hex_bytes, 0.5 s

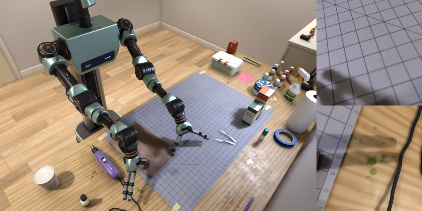R -51 883 416, 21 89 -40, -38 -30 -88, 126, tips 0 -103 126, 12 102 128, -12 101 129. L 208 904 621, 39 73 -56, -89 13 -44, 126, tips 0 102 125, 12 -102 129, -12 -102 129. Camera 916, 3 70 72, 100 -4 0

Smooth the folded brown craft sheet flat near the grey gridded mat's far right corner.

79885D828800800800000800800800800800800800800800800800800800800800000800800800800800800800800800
